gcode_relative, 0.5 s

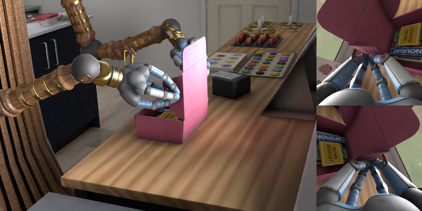R 707 -118 969, 67 61 -42, 67 -74 0, 0, tips 0 -8 179, 10 1 181, -1 10 181, -11 1 179. L 714 147 966, 65 -64 -42, -70 -71 -1, 3, tips 0 10 179, 8 -1 180, 0 -12 182, -8 -1 180. Base. Camera 1202 -1338 1411, -38 86 -34, 92 39 -5

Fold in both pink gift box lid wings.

T1 G91 G1 X-24.5 Y0.3 Z-11.9
T2 G91 G1 X-23.7 Y0.6 Z-11.0 A0.0 B0.0 C0.0 S0.2
